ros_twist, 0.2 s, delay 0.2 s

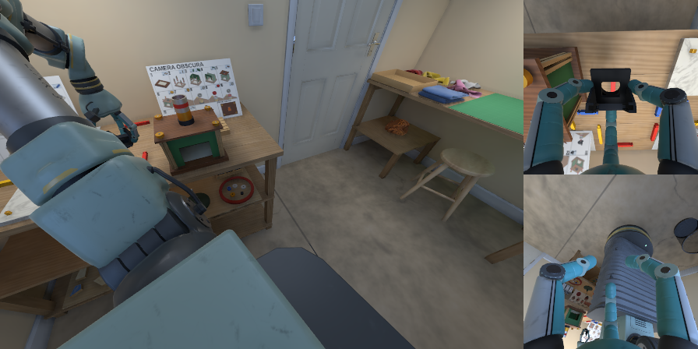R 336 -427 207, 0 29 -96, -100 0 0, 49, tips 0 -33 147, 28 16 147, -28 16 146. L 40 737 169, 0 0 -100, -97 -22 0, 51, tips 0 37 146, 32 -18 146, -24 -13 146. Base. Head 50 45. Camera 75 63 491, 45 54 -71, 77 -64 0

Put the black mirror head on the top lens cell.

right_twist: {linear: {x: 0.000, y: 0.000, z: 0.000}, angular: {x: 0.00, y: 0.00, z: 0.00}}
right_gripper: {position: 0.049}
right_thumb: {thumb_x: 0.000, thumb_y: 0.000, thumb_z: 0.000}
right_index: {index_x: 0.000, index_y: 0.000, index_z: 0.000}
right_middle: {middle_x: 0.000, middle_y: 0.000, middle_z: 0.000}
left_twist: {linear: {x: 0.121, y: 0.002, z: 0.128}, angular: {x: 0.03, y: -0.02, z: 0.00}}
left_gripper: {position: 0.037}
left_thumb: {thumb_x: 0.000, thumb_y: 0.000, thumb_z: 0.000}
left_index: {index_x: 0.002, index_y: 0.005, index_z: 0.004}
left_middle: {middle_x: 0.000, middle_y: 0.000, middle_z: 0.000}
cmd_vel: {linear: {x: 0.000, y: 0.000}, angular: {z: 0.00}}
head: {pan: 0.00, tilt: 0.00}
